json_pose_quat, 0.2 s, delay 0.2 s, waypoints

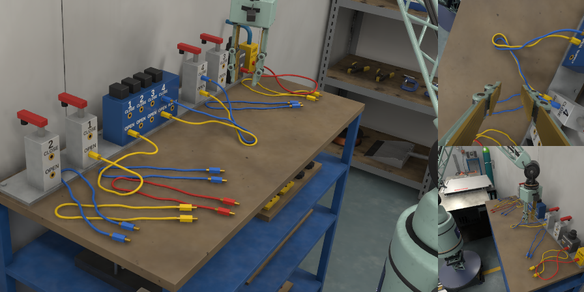R 736 -350 146, 0 2 -100, 96 27 1, 50. Base. Camera -28 1145 823, 42 -77 -48, -85 -52 9
{"arm": {"position": [0.736, -0.350, 0.146], "rotation": [0.003, -0.606, -0.796, -0.008], "gripper": 0.050}, "base": [0.000, 0.000, 0.000]}

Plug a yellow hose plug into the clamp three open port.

{"arm": {"position": [0.692, -0.464, 0.134], "rotation": [0.002, -0.838, -0.546, 0.000]}, "base": [0.000, 0.000, -0.001]}
